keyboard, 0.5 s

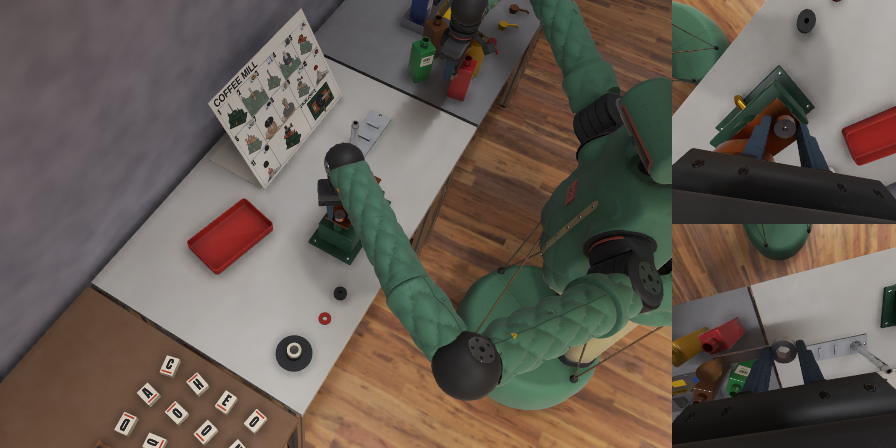R 359 1143 1160, 0 100 0, -51 0 -86, 34. L 64 1241 763, 0 100 0, -100 0 -8, 36. Camera 1384, 4 86 51, 100 -4 0

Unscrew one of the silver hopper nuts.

R> x33 L> s1 e45
